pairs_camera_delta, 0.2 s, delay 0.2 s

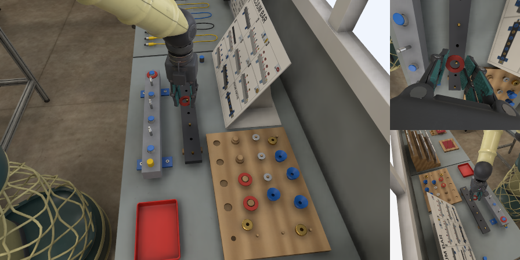R -30 -100 774, 4 60 80, 99 10 -12, 36. Camera 668, -3 -60 -80

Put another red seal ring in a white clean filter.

position x=-87 y=-41 z=+28 rotation rx=+0.0 ry=-2.6 rz=-2.4 grip=-10
